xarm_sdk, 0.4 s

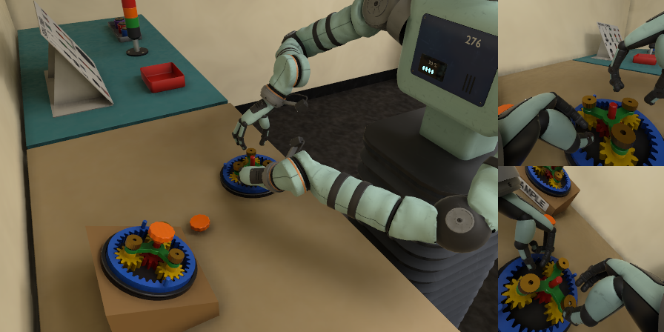R 396 -248 81, 1 0 -100, 99 -16 1, 35, tips 12 16 104, 18 63 105, 3 64 105. L 433 -173 33, -33 -60 -72, -88 48 0, 2, tips 12 -29 104, 13 -50 105, 5 -36 62. Base. Camera 765 490 620, -35 -72 -60, -90 44 0
right.set_servo_cartesian([396.4, -248.0, 81.2, 179.6, -0.1, 80.5])
right.set_gripper_position(371)
right.move_thumb(12.5, 15.5, 104.4)
right.move_index(17.9, 62.9, 105.2)
right.move_middle(3.4, 63.6, 105.0)
left.set_servo_cartesian([432.6, -172.8, 33.4, 179.8, -43.6, -118.5])
left.set_gripper_position(18)
left.move_thumb(12.3, -28.8, 104.0)
left.move_index(13.4, -50.1, 105.2)
left.move_middle(5.4, -36.2, 62.4)
base.move(0.0, 0.0, 0.0)

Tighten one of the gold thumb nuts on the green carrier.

right.set_servo_cartesian([396.9, -247.6, 86.5, 179.7, 0.0, 80.5])
right.set_gripper_position(372)
right.move_thumb(12.7, 15.8, 104.4)
right.move_index(18.7, 62.5, 105.3)
right.move_middle(3.4, 63.6, 105.1)
left.set_servo_cartesian([433.3, -172.4, 36.8, 179.8, -43.6, -118.6])
left.set_gripper_position(21)
left.move_thumb(12.8, -28.6, 104.8)
left.move_index(13.3, -50.4, 105.2)
left.move_middle(6.1, -36.7, 62.9)
base.move(-0.1, 0.1, 0.0)
